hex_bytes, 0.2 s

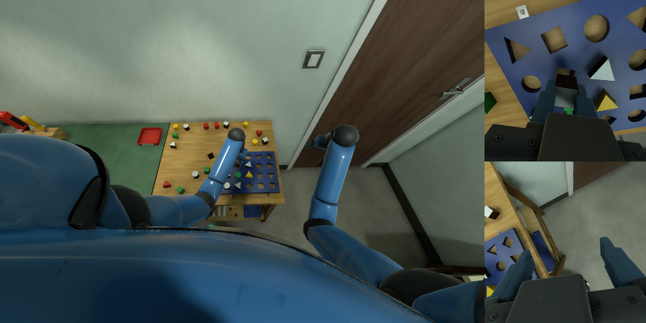R 349 606 416, 11 90 42, 97 0 -26, 94. L -25 778 444, 0 100 0, 92 0 -39, 28. Base. Camera 1636, 0 87 50, 100 0 0

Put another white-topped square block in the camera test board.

8008008008008008000008017FF8D27F37E6801FEE800800800
